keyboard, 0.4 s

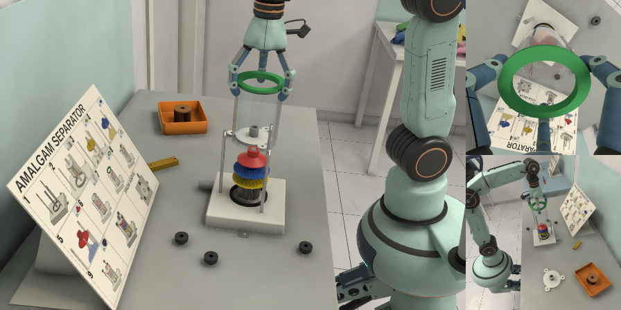R 84 367 917, 0 100 0, -10 0 -99, 94, tips 0 -56 146, 47 28 146, -47 28 146. Base. Camera 685, 4 51 86, 100 -7 0

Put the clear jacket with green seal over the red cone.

> f32 x15 index 0 1 0 middle 1 1 -1
